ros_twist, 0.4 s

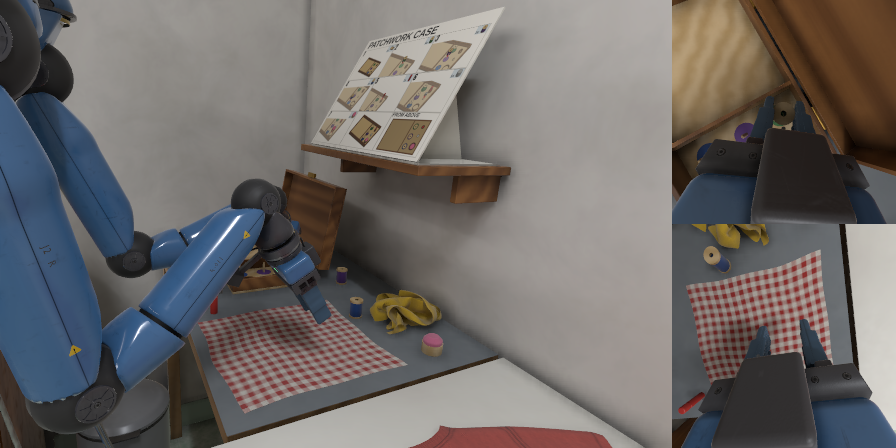R 489 -85 99, 50 0 -87, 0 -100 0, 44. L 608 341 58, 41 49 -77, 77 -64 0, 29. Base. Camera 185 -682 420, 47 85 -24, 88 -47 6

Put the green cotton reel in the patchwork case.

right_twist: {linear: {x: 0.000, y: 0.000, z: 0.000}, angular: {x: 0.00, y: 0.00, z: 0.00}}
right_gripper: {position: 0.044}
left_twist: {linear: {x: 0.001, y: 0.000, z: -0.025}, angular: {x: 0.00, y: 0.00, z: 0.00}}
left_gripper: {position: 0.000}
cmd_vel: {linear: {x: 0.000, y: 0.000}, angular: {z: 0.000}}
